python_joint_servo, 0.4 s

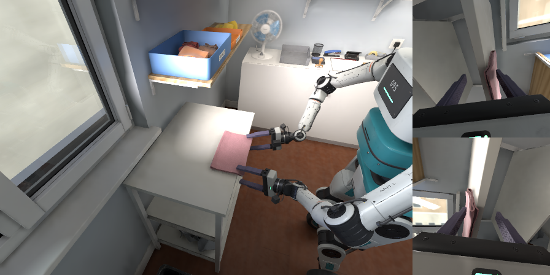R joints 49 32 -112 83 -51 -58 41, 565 -121 765, 94 26 -23, -22 -6 -97, 83. L joints 46 31 -108 84 -50 -60 37, 559 117 765, 95 -22 -24, 23 -5 97, 84. Torso joints 396. Base. Camera 485 739 1545, 28 -70 -66, -94 -35 -2
right.servo_j([0.852, 0.560, -1.952, 1.451, -0.897, -1.015, 0.722])
right.gripper.move(0.083)
left.servo_j([0.795, 0.549, -1.878, 1.467, -0.871, -1.041, 0.645])
left.gripper.move(0.084)
torso.move(0.396)
base.move(0.000, 0.000, 0.000)

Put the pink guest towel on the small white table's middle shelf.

right.servo_j([0.852, 0.579, -1.940, 1.490, -0.940, -1.053, 0.720])
right.gripper.move(0.045)
left.servo_j([0.795, 0.567, -1.866, 1.503, -0.915, -1.077, 0.644])
left.gripper.move(0.046)
